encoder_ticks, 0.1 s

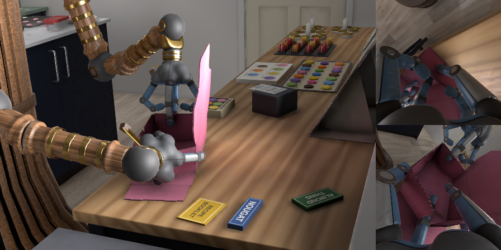R joints 44 33 -57 61 97 -96 -12, 634 -131 840, -23 92 -33, 97 24 0, 172, tips 0 -100 179, 32 6 190, 0 92 181, -20 1 187. L joints 45 12 -62 116 26 -110 -46, 558 78 866, 7 -28 -96, -24 93 -29, 11, tips 0 7 179, 35 0 132, 0 -23 183, -34 0 132. Torso joints 417. Base. Camera 1238 -1339 1411, -38 86 -34, 92 39 -5
2548,2425,1397,2742,3151,951,1916,172,0,-100,179,32,6,190,0,92,181,-20,1,187,2560,2187,1340,3364,2348,800,1520,11,0,7,179,35,0,132,0,-23,183,-34,0,132,417,0,0,2048

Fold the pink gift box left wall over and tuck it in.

2533,2427,1403,2707,3171,943,1895,156,0,-99,179,32,6,190,0,85,183,-34,2,191,2559,2187,1340,3363,2350,807,1521,0,0,-14,165,34,0,132,0,-2,172,-34,0,132,416,0,0,2048
